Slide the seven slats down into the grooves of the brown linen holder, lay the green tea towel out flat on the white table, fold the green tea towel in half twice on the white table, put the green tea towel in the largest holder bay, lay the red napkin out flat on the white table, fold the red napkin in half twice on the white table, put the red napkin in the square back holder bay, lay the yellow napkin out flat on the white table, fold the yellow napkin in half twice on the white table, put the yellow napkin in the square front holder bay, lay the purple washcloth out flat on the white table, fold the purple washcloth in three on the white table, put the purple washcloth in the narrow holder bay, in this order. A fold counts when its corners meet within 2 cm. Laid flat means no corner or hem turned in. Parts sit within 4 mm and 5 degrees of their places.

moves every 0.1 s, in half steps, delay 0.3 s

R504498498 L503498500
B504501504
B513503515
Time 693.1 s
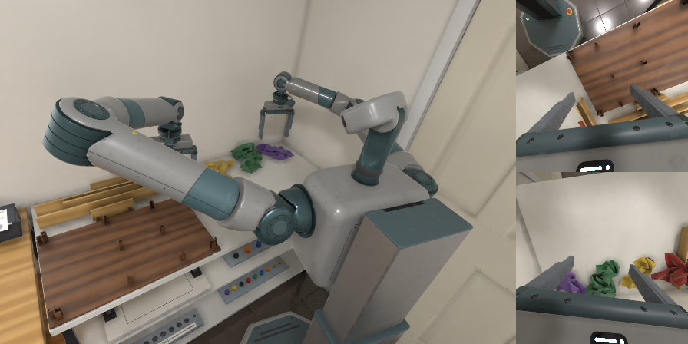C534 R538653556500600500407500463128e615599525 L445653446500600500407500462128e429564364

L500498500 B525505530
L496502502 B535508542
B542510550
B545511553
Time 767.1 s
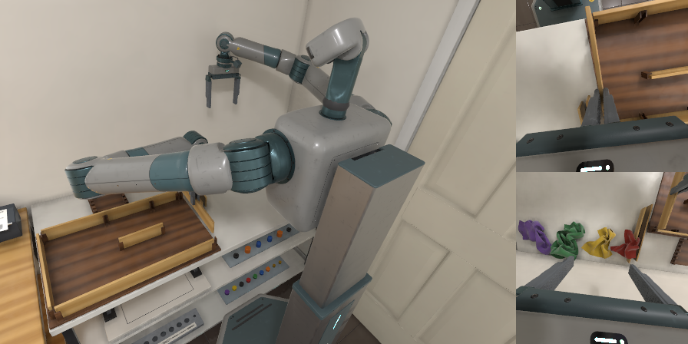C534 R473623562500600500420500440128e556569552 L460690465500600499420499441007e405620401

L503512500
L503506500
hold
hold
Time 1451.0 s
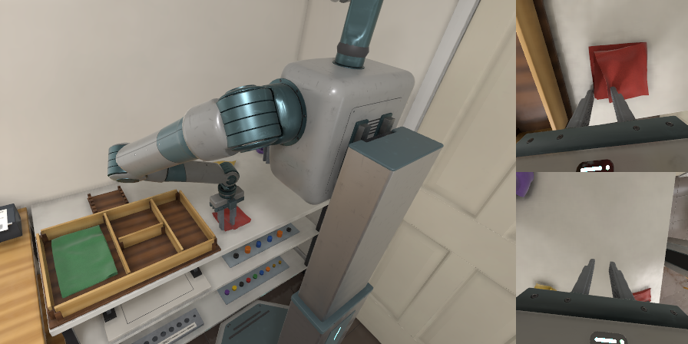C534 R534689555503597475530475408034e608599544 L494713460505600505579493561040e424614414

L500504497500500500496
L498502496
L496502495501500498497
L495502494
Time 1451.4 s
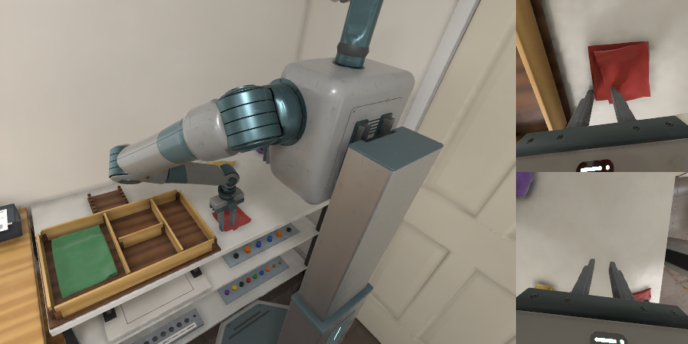C534 R534689555503597475530475408034e608599544 L494715461505600505579493561039e425615414

L495502494501500498497
L493502492
L495502494501500498497
hold
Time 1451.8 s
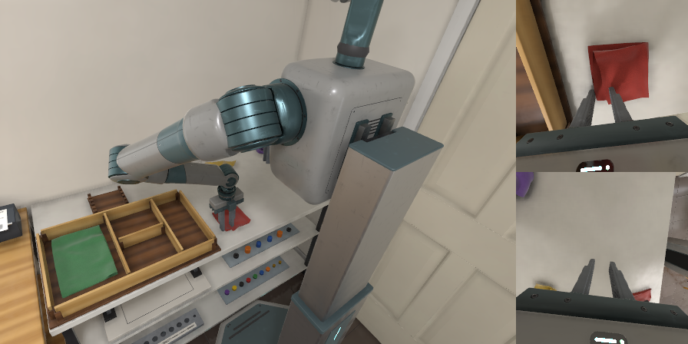C534 R534689555503597475530475408034e608599544 L494715461506600505579492561033e424615414

L495504494501500498497
hold
L495504494501500498497
L495504494501500498500
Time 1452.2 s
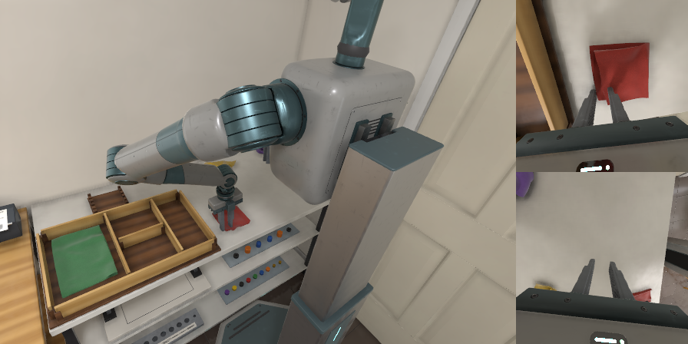C534 R534689555503597475530475408034e608599544 L493715460507600506579491561027e423615412

hold
L495504494501500498500
hold
hold
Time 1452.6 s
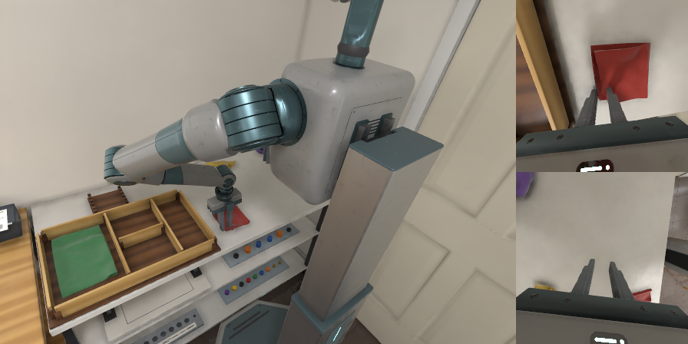C534 R534689555503597475530475408034e608599544 L492715460508599506579490561022e423615411

hold
hold
L495504494500500500497
L493504492
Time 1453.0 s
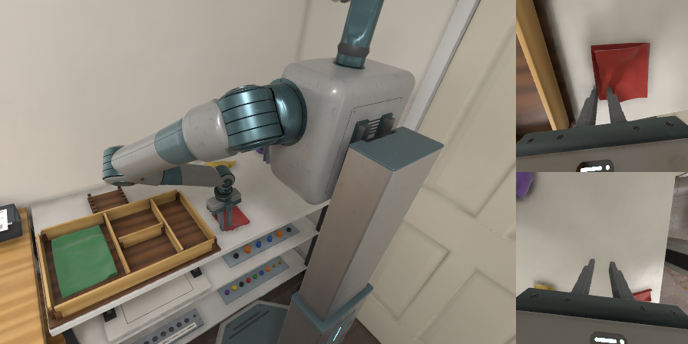C534 R534689555503597475530475408034e608599544 L492715460509599507579488560021e422614410

L493504492
L492506494500500500497
L490506493
L490506493500500500497
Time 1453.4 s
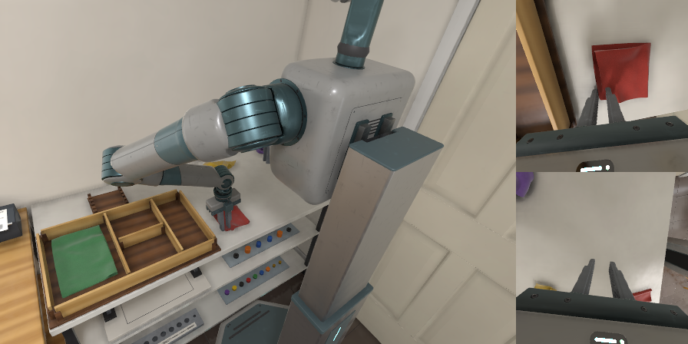C534 R534689555503597475530475408034e608599544 L492715459509599507579488560018e422614410

L489506492
L489506492502500501500
L489506492503500500500
L492506491501500498497
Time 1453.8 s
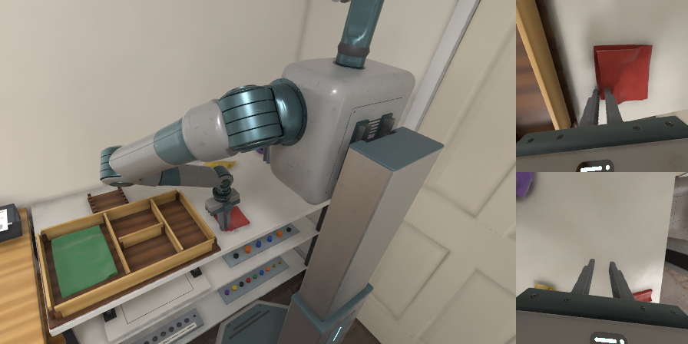C534 R534689555503597475530475408034e608599544 L492715459510599508579487560013e421614409

L492506491501500498500
L493508492501500498500
hold
L492508491
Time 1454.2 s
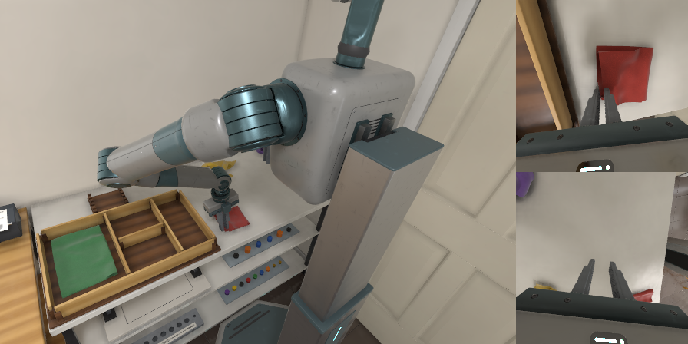C534 R534689555503597474530475408034e608599544 L491715459511599509579485560011e420614407

L493504492
L493498492
L493490492498500503500
L496482495496500505500
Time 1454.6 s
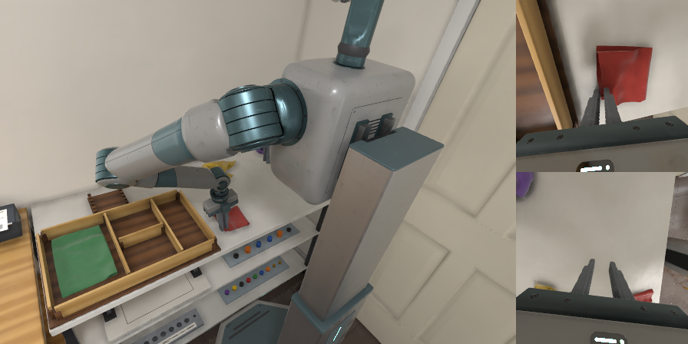C534 R534689555503597475530475408034e608599544 L491715459513599510579484560010e420614406

L500476497496500505500
L503474500495500506506
L506476509495500506500
L514478521495500506516
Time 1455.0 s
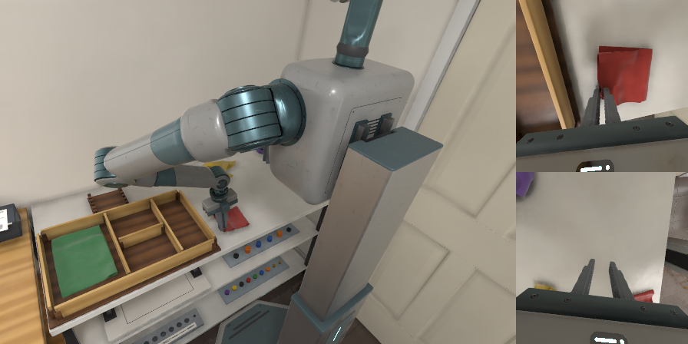C534 R533689555503597475530475408034e608599544 L490713458511599509579486560010e419613406

L520480536494500508500
L528482546493500510512
L533484553493500510500
L536484555494500511511
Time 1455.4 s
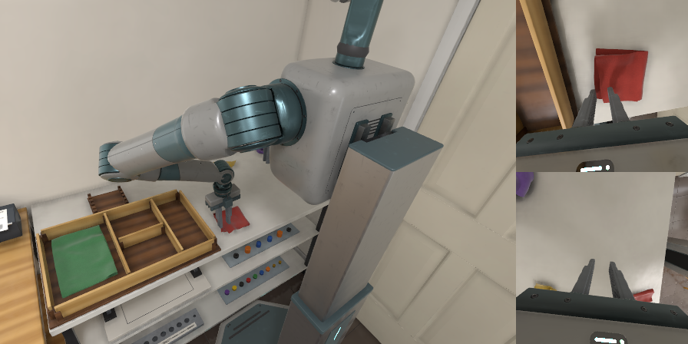C534 R534689555503597475530475408034e608599544 L491709460508600506579490560027e420612411

L536482555494500511500
L536482555494500511509
L533484553493500510500
L529488545494500508500
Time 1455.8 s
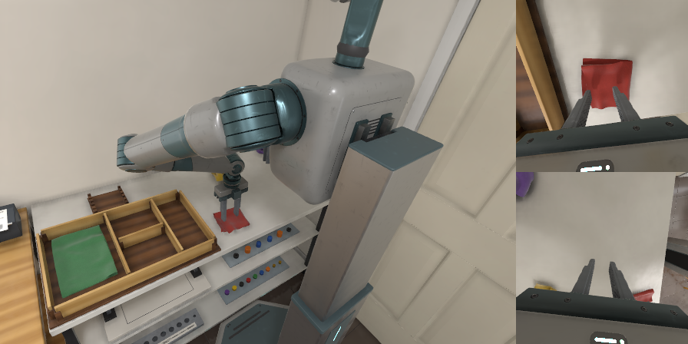C534 R534689555503597475530475408034e608599544 L496707469502600502579497561050e427611423

L518492529
hold
hold
hold
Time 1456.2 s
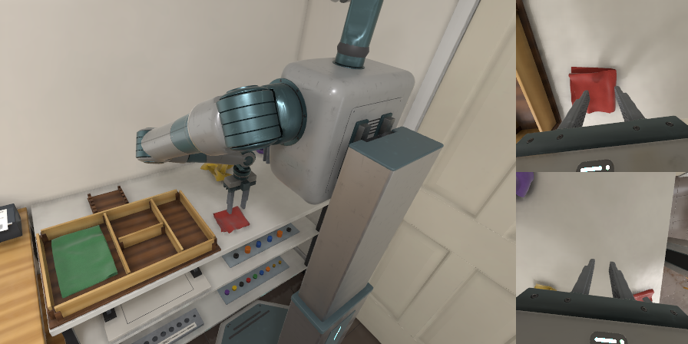C534 R534689555503597475530475408034e608599544 L502705478497600498579504561059e436611435

L500498497
hold
L503500492498500503496
L507500480495500506500
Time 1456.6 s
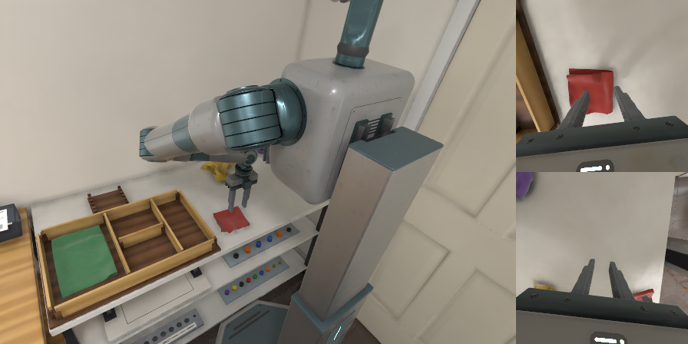C534 R534689555503597475530475408034e608599544 L502704479496600498579505561059e437611437

L513502467493500510495
L517504458490500513500
L519504452489498514495
L520504450488498516500
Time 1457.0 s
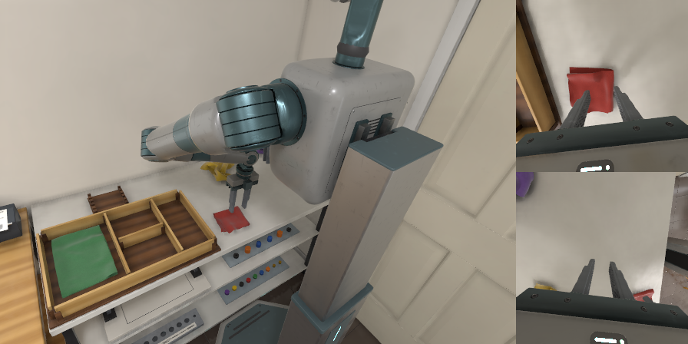C534 R534689555503597474530475408034e608599544 L503704478494600496579507560049e438611438

L519504452488500516497
L516508459490500513500
L512510471493500510500
L505514484
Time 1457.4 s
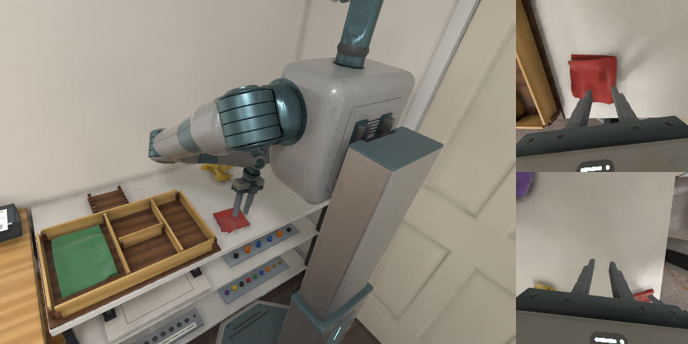C534 R534689555503597475530475408034e608599544 L506705470486598489578517560042e443613441

L500516490
L498516493
L496514495
L495512496
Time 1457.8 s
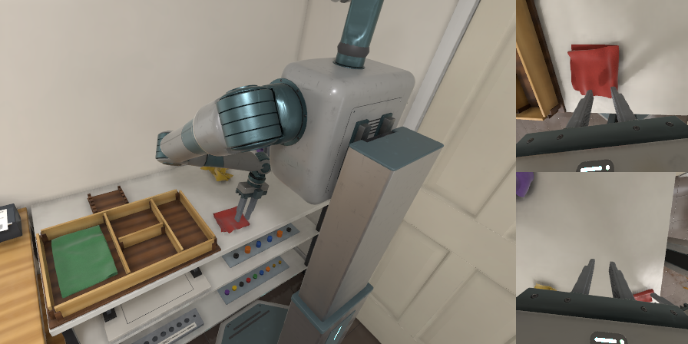C534 R534689555503597475530475408034e608599544 L508707466481597486577524559042e448616442

L495512496
L495512496
L495512496
L494512495
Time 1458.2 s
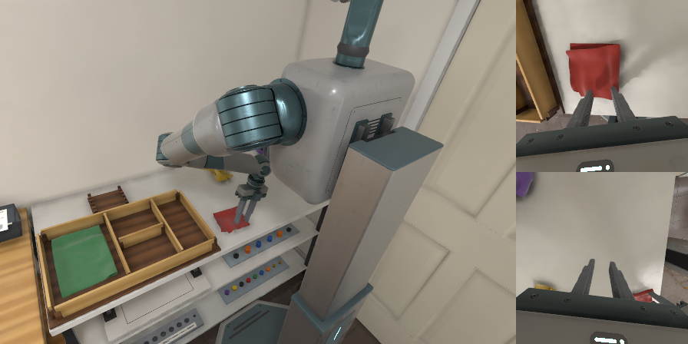C534 R534689555503597475530475408034e608599544 L508710466481597485577524559042e448617442

L495510494
L495508494
L496506495
hold
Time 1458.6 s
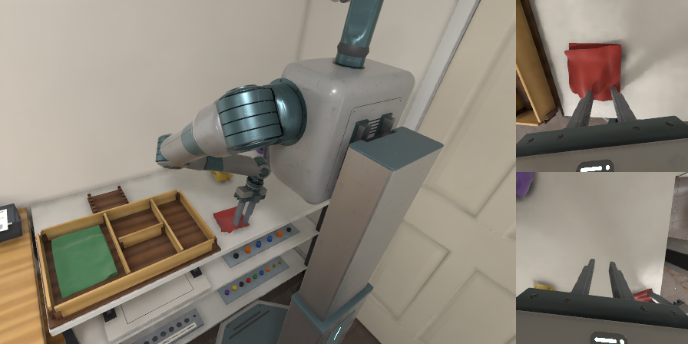C534 R534689555503597475530475408034e608599544 L507712465481597485577524559042e448618441

hold
hold
L497502498
L497498498
L498492496
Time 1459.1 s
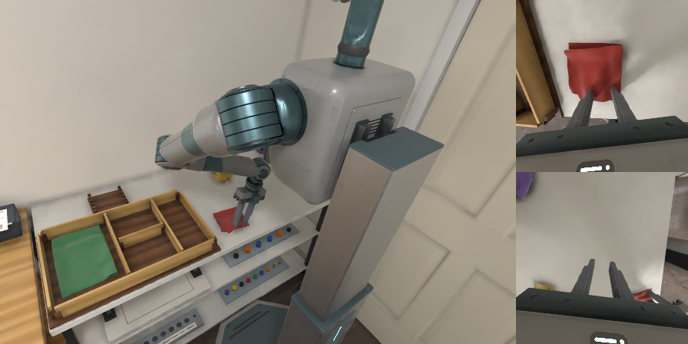C534 R534689555503597475530475408034e608599544 L506713465481597486577524559042e448618440

L498482496
L500474497
L501470498
L498470499500500500504
L496470502502500497500
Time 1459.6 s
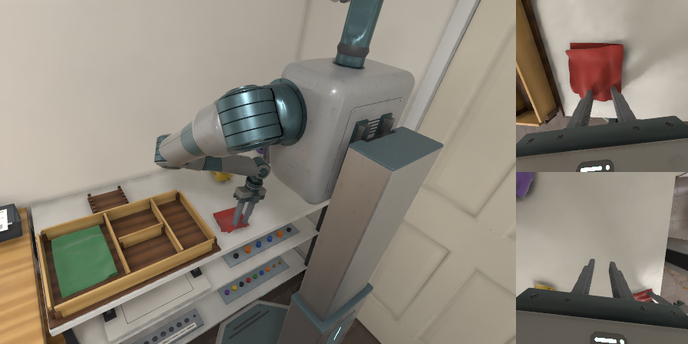C534 R534689555503597474530475408034e608599544 L506711465481597485577524559042e447618440

L489474504505500494500
L482480511507500490500
L476484515510500487500
L474486518511500486500
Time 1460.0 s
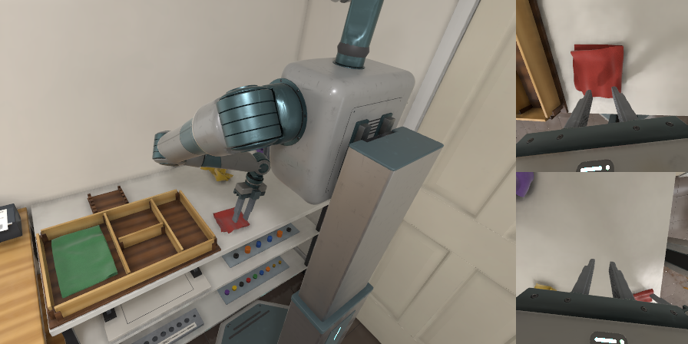C534 R534689555503597475530475408034e608599544 L506707465482597486577523559046e446615441

L475486516511500486504
L476488515511500486500
L483490509508500489500
L489494504
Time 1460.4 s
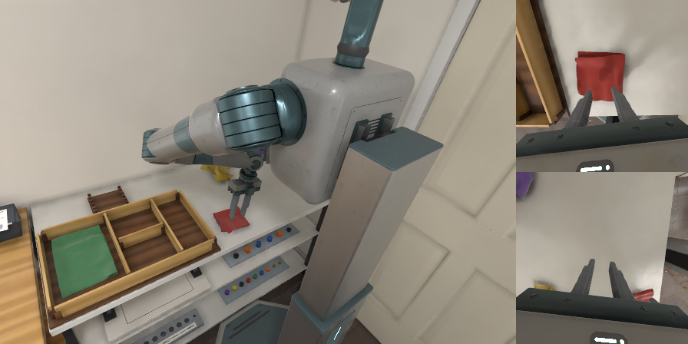C534 R534689555503597474530475408034e608599544 L502704468489599491578514561050e439612437

hold
hold
hold
L510498507502504501494
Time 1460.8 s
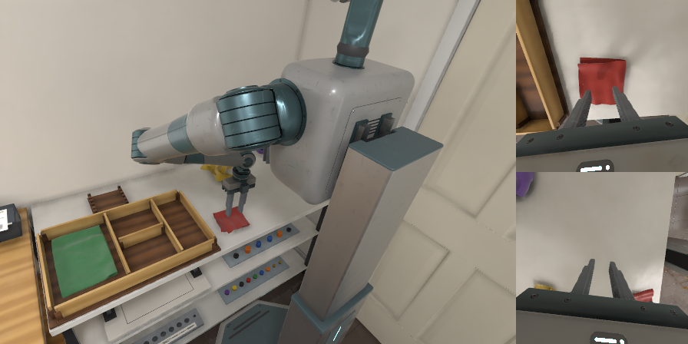C534 R534689555503597475530475408034e608599544 L499703470494600496579507561050e433610433

L521496516500508500486
L532494527500514500500
L537494534501516498494
L539494532501516498500
L533494525501512498500
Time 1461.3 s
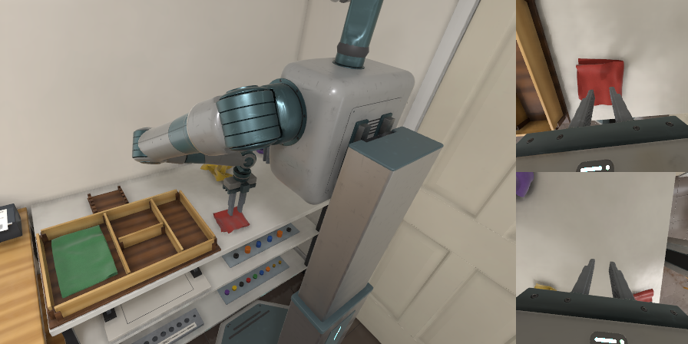C534 R534689555503597475530475408034e608599544 L500703471494600496580507560035e434610434

L523494515500508500500
hold
hold
hold
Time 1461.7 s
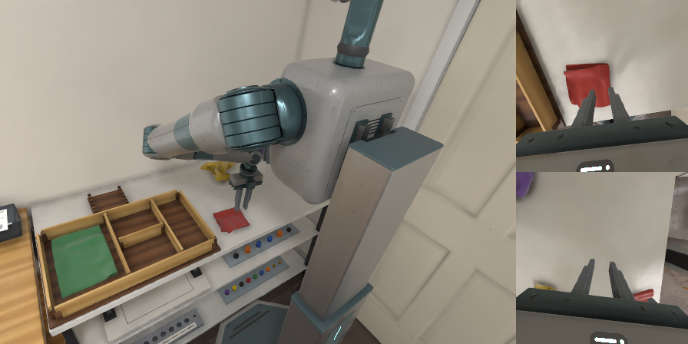C534 R534689555503597474530475408034e608599544 L507702477495600497585506552030e440610440

hold
L497506498503500500507
L494512495503500500517
L489520492502500497500
L487524490502500497510
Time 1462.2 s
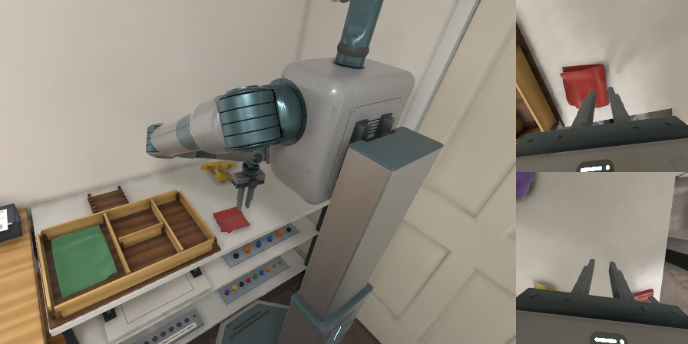C534 R534689555503597475530475408034e608599544 L508702478494600496586507551030e441610442

L487526490
L489526492502502497503
L489522494
L491520496501500498500
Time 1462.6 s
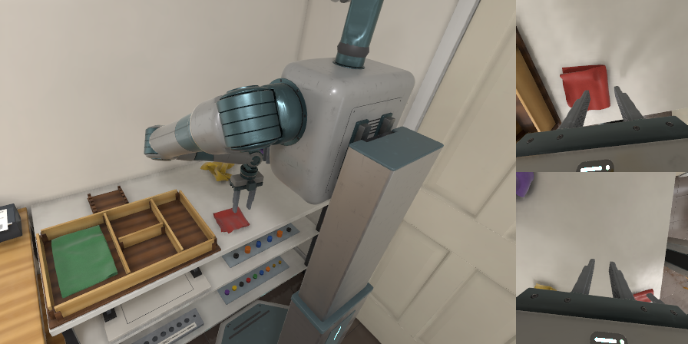C534 R534689555503597475530475408034e608599544 L507704478495600498586505551057e440611439

L495518496
L500516497
L502516497
L501514498
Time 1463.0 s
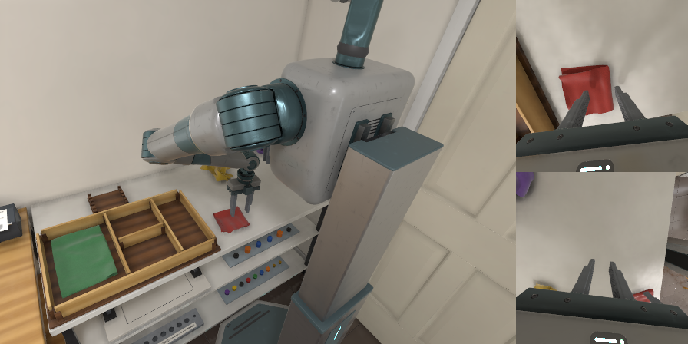C534 R534689555503597475530475408034e608599544 L505709477497600499586504550060e439613437

L500514497
L498514499
L500514497
L501514498
